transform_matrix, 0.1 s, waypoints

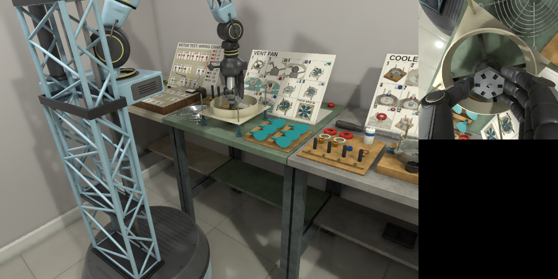R 449 -246 922, 2 0 -100, 90 43 2, 56, tips 0 -39 176, 30 33 178, 0 40 178, -30 34 177. Camera -541 -923 1322, 68 58 -45, 61 -79 -8
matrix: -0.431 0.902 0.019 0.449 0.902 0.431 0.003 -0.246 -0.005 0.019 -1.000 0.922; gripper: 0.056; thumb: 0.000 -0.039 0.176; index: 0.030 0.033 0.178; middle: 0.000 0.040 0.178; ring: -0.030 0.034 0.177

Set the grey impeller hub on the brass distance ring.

matrix: -0.432 0.902 0.013 0.450 0.902 0.432 0.007 -0.246 0.001 0.015 -1.000 0.907; gripper: 0.041; thumb: 0.000 -0.034 0.175; index: 0.030 0.032 0.177; middle: 0.000 0.032 0.177; ring: -0.030 0.033 0.177
